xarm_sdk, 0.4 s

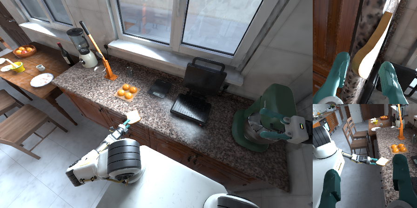R 345 -191 539, -6 99 -12, 99 7 10, 72. L 341 451 10, 94 0 -34, 34 0 94, 42. Camera 7 34 904, 54 27 -80, 45 -89 0
right.set_servo_cartesian([345.1, -191.2, 539.0, 141.9, -81.0, 132.0])
right.set_gripper_position(850)
left.set_servo_cartesian([341.2, 450.9, 9.7, 109.8, 0.2, 89.9])
left.set_gripper_position(494)

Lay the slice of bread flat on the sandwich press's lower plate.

right.set_servo_cartesian([346.0, -191.1, 538.6, 141.9, -81.0, 132.1])
left.set_servo_cartesian([373.0, 450.6, 4.1, 109.8, 0.1, 90.0])
